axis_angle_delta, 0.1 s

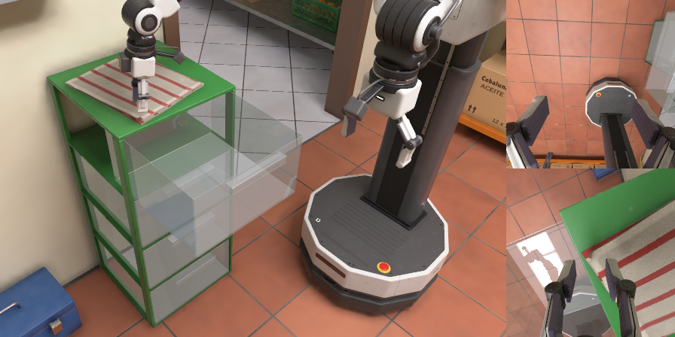R 762 -354 942, 12 -6 -99, -33 -94 1, 37. L 680 248 1112, 0 0 -100, 0 -100 0, 96. Camera 1257 534 1580, -54 -53 -65, -72 69 4

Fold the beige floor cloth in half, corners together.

right position: -1.2 -0.4 -0.4; rotation: -0.23 0.25 0.94 13.8; gripper: 4.1
left position: 0.0 0.0 0.0; rotation: -0.40 -0.91 0.10 0.1
